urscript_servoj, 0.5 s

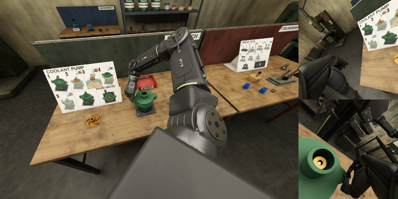R joints -57 121 20 83 -20 69 43, 439 -367 122, 12 14 -98, -45 89 7, 6, tips 15 25 90, 15 50 92, 5 37 53, -8 36 47, -18 35 43. L joints 104 37 -90 105 68 -81 69, 560 102 305, 0 0 -100, -100 0 0, 81, tips 13 10 103, 18 -89 104, 3 -90 105, -11 -90 102, -24 -88 86. Torso joints 749. Base. Head -56 48. Camera 100 -67 598, 38 -56 -74, -83 -56 0
servoj([-1.0024, 2.1070, 0.3577, 1.4564, -0.3421, 1.2055, 0.7560]) # right
rq_move(237) # right
set_thumb([0.015, 0.025, 0.090]) # right
set_index([0.015, 0.050, 0.092]) # right
set_middle([0.005, 0.037, 0.053]) # right
set_ring([-0.008, 0.036, 0.047]) # right
set_little([-0.018, 0.035, 0.043]) # right
servoj([1.8127, 0.6527, -1.5763, 1.8308, 1.1913, -1.4153, 1.2085]) # left
rq_move(0) # left
set_thumb([0.013, 0.010, 0.103]) # left
set_index([0.018, -0.089, 0.104]) # left
set_middle([0.003, -0.090, 0.105]) # left
set_ring([-0.011, -0.090, 0.102]) # left
set_little([-0.024, -0.088, 0.086]) # left
set_torso([0.749])
set_base([0.000, 0.000, 0.0000])
set_head([-0.9704, 0.8300])

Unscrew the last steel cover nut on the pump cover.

servoj([-0.8731, 2.0353, 0.2524, 1.5713, -0.3230, 1.0026, 0.9993]) # right
rq_move(218) # right
set_thumb([0.014, 0.021, 0.090]) # right
set_index([0.014, 0.054, 0.092]) # right
set_ring([-0.008, 0.034, 0.047]) # right
set_little([-0.018, 0.035, 0.042]) # right
servoj([1.8133, 0.6535, -1.5758, 1.8325, 1.1919, -1.4161, 1.2093]) # left
set_base([0.000, 0.000, 0.0005])
set_head([-0.9685, 0.8296])
